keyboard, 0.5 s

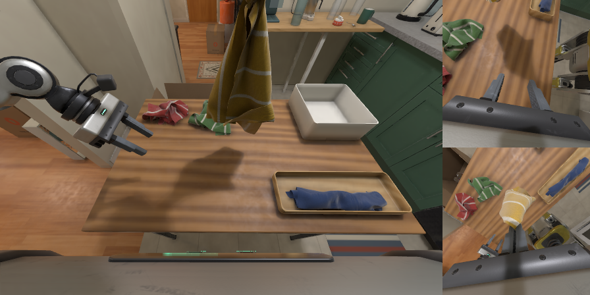R 43 35 298, 0 100 0, 82 0 -57, 2. L -204 307 239, 57 82 0, 1 0 -100, 50. Base. Head 0 54. Camera 1338, 0 81 58, 100 0 0

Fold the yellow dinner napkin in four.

R> x2
